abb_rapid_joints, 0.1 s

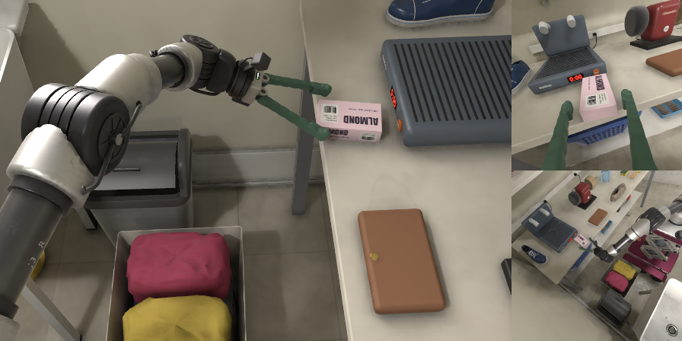R joints -69 73 -5 50 108 -64 -63, 545 610 918, 91 -14 -40, -15 -99 0, 96. Torso joints 179. Camera 387 -91 1708, 2 59 -81, 100 -5 0
MoveAbsJ [-69.2,73.0,-5.5,49.6,107.8,-64.2,-63.5], vmax, fine, tool0;
g_MoveTo 96.0;
Set_torso [179.1];

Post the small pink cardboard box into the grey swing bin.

MoveAbsJ [-67.9,74.6,-5.5,47.9,107.3,-63.2,-63.7], vmax, fine, tool0;
